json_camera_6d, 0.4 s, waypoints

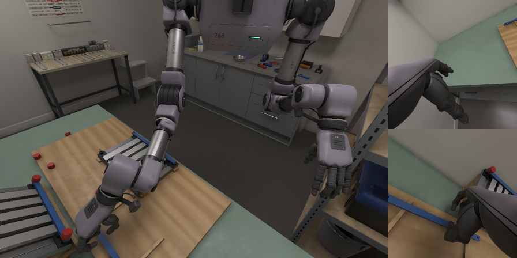R -258 308 526, -2 80 60, -76 37 -53, 15, tips 16 25 109, 23 67 110, 5 44 74, -11 40 66, -27 38 59. L 341 133 537, -2 80 59, 20 -58 79, 96, tips 15 12 123, 26 -105 124, 5 -106 125, -16 -106 122, -40 -102 103. Base. Camera 634, 2 -80 -60
{"right": {"position": [-0.258, 0.308, 0.526], "rotation": [0.646, 0.468, -0.603, -0.763, 0.374, -0.527], "gripper": 0.015, "thumb": [0.016, 0.025, 0.109], "index": [0.023, 0.067, 0.110], "middle": [0.005, 0.044, 0.074], "ring": [-0.011, 0.040, 0.066], "little": [-0.027, 0.038, 0.059]}, "left": {"position": [0.341, 0.133, 0.537], "rotation": [-0.980, -0.131, 0.149, 0.197, -0.580, 0.790], "gripper": 0.096, "thumb": [0.015, 0.012, 0.123], "index": [0.026, -0.105, 0.124], "middle": [0.005, -0.106, 0.125], "ring": [-0.016, -0.106, 0.122], "little": [-0.040, -0.102, 0.103]}, "base": [0.000, 0.000, 0.000]}

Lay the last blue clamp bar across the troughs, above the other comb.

{"right": {"position": [-0.257, 0.349, 0.556], "rotation": [0.646, 0.460, -0.609, -0.763, 0.375, -0.527], "gripper": 0.015, "thumb": [0.016, 0.025, 0.109], "index": [0.023, 0.068, 0.110], "middle": [0.005, 0.044, 0.074], "ring": [-0.011, 0.040, 0.065], "little": [-0.027, 0.038, 0.059]}, "left": {"position": [0.341, 0.133, 0.538], "rotation": [-0.980, -0.132, 0.148, 0.197, -0.581, 0.790], "gripper": 0.096, "thumb": [0.015, 0.012, 0.123], "index": [0.026, -0.105, 0.124], "middle": [0.005, -0.106, 0.125], "ring": [-0.016, -0.106, 0.122], "little": [-0.040, -0.102, 0.103]}, "base": [0.000, 0.000, 0.000]}
